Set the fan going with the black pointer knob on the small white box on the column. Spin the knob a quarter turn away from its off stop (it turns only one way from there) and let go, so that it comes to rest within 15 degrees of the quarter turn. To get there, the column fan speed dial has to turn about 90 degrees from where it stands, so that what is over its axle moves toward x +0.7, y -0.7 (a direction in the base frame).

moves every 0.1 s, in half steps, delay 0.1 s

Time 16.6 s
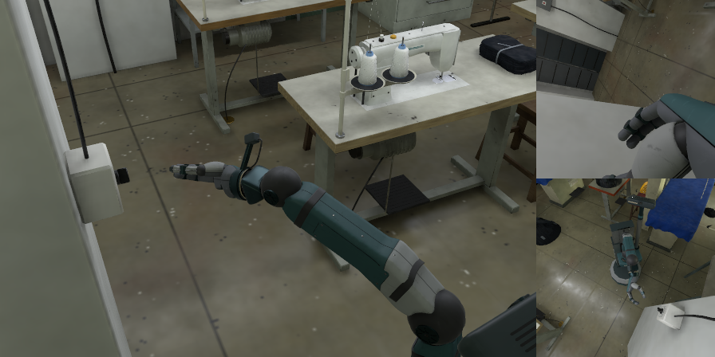C538 R450670475401489506497563577046t515516624i521577625m504577626e569702406

hold
hold
hold
hold
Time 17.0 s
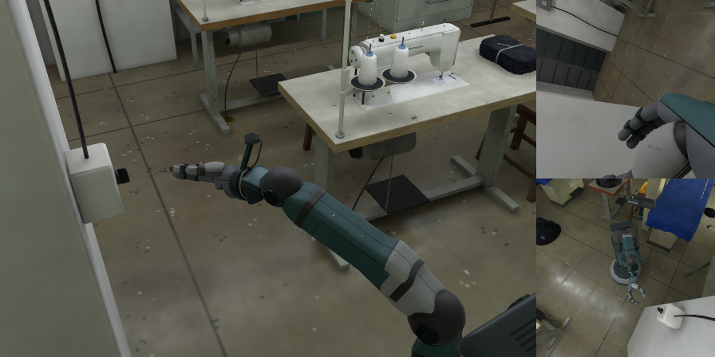C538 R450670475401489506497563577046t515516624i521577625m504577626e569702406

hold
hold
hold
hold
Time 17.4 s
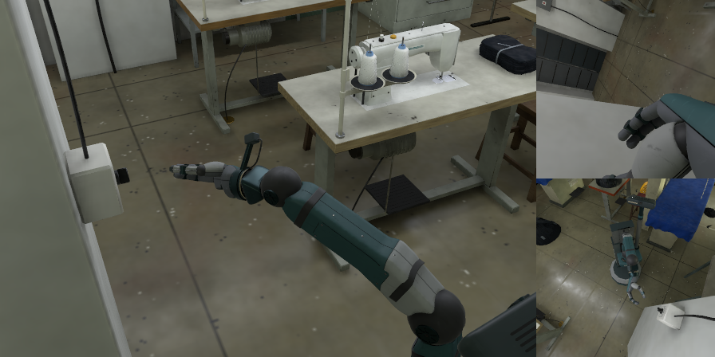C538 R450670475401489506497563577046t515516624i521577625m504577626e569702406

hold
hold
hold
hold
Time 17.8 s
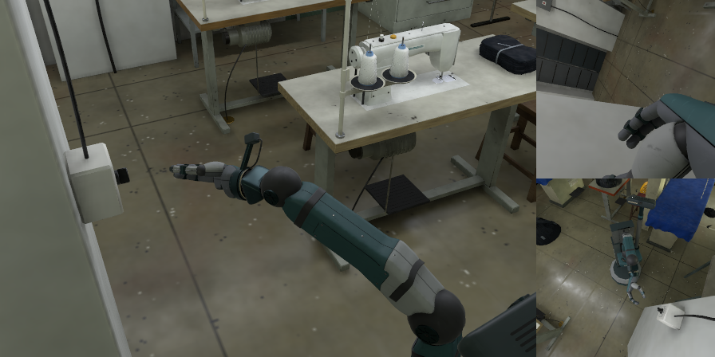C538 R450670475401489506497563577046t515516624i521577625m504577626e569702406

hold
hold
hold
hold
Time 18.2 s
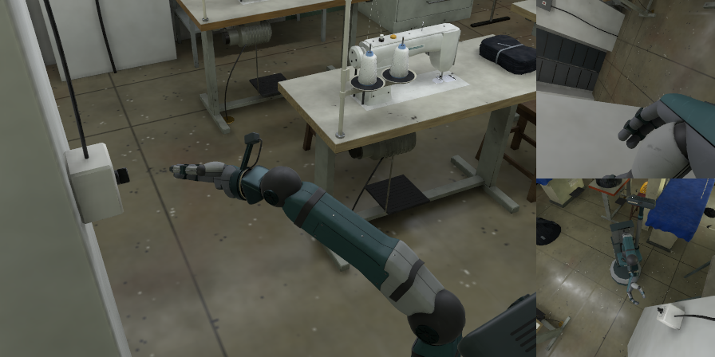C538 R450670475401489506497563577046t515516624i521577625m504577626e569702406

hold
hold
hold
hold
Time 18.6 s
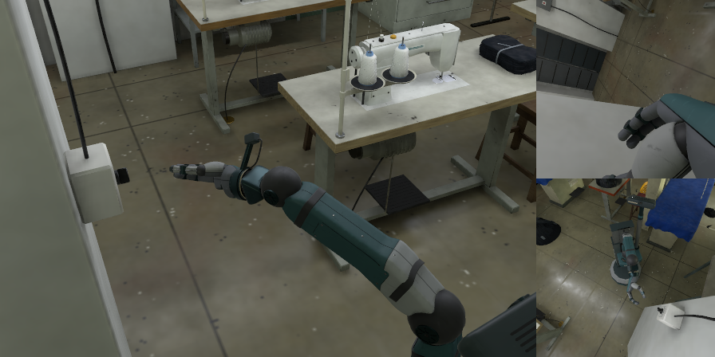C538 R450670475401489506497563577046t515516624i521577625m504577626e569702406

hold
hold
hold
hold
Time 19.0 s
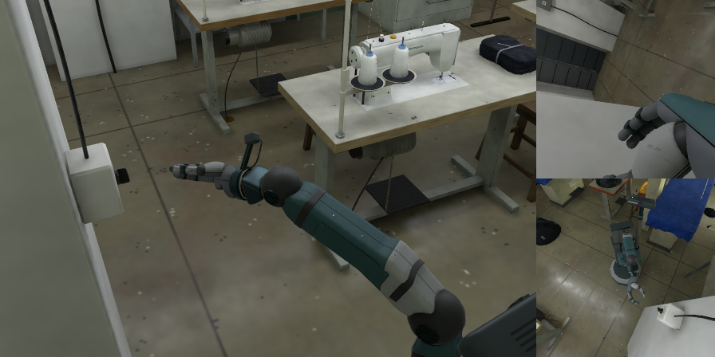C538 R450670475401489506497563577046t515516624i521577625m504577626e569702406

hold
hold
hold
hold
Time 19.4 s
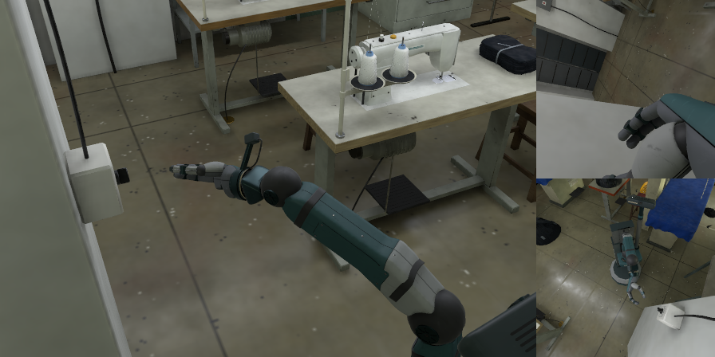C538 R450670475401489506497563577046t515516624i521577625m504577626e569702406

hold
hold
hold
hold
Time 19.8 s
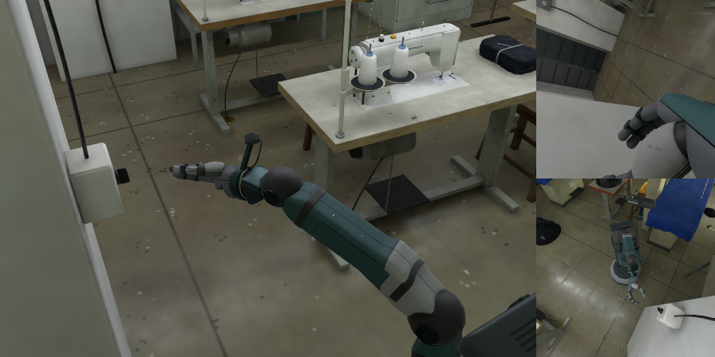C538 R450670475401489506497563577046t515516624i521577625m504577626e569702406

done
